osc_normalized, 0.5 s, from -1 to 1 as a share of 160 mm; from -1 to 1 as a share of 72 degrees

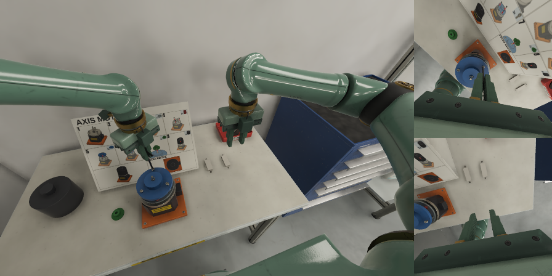R 416 -214 263, 0 0 -100, -3 -100 0, 30. L 467 56 239, 1 0 -100, 60 -80 0, 4. Base. Camera 120 -25 628, 66 -21 -72, -31 -95 0

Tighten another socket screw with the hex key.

[0.000, 0.000, 0.000, 0.000, 0.000, 0.000, 0.46, -0.006, -0.005, -0.039, 0.000, 0.000, -0.187, 1.00, 0.000, 0.000, 0.000]
